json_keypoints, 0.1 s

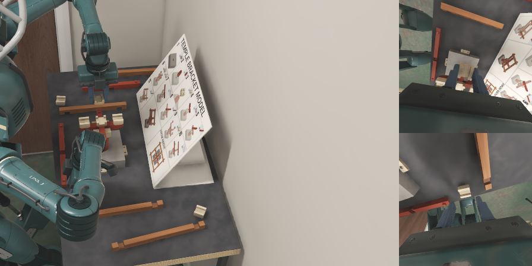R 245 -176 905, -31 3 -95, -10 -100 0, 48. L 355 68 1020, 0 0 -100, 100 4 0, 30. Base. Camera 233 -1152 2200, 24 64 -73, 96 -24 11
{"right": {"points": [281.2, -179.6, 1019.3, 247.9, -142.1, 905.1, 241.2, -209.5, 905.0]}, "left": {"points": [355.4, 67.7, 1140.1, 379.9, 68.9, 1020.1, 330.3, 67.1, 1020.2]}, "base": [0.0, 0.0, 0.000]}

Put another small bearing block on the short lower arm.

{"left": {"points": [354.4, 68.9, 1136.1, 376.0, 68.1, 1016.1, 332.2, 68.1, 1016.2]}}
